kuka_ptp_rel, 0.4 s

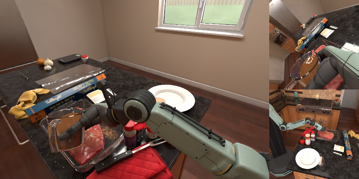R joints -58 21 91 7 -55 89, 420 658 135, -24 90 -38, 91 7 -41, 95, tips 20 -12 148, 27 103 150, 4 101 150, -17 95 145. Torso joints 730. Camera 68 468 485, 85 -6 -53, -8 -100 -3

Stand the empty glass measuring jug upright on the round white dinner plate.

PTP_REL {A1 1.45, A2 1.58, A3 -1.05, A4 5.48, A5 -4.79, A6 2.70}
GRIP(80.2)
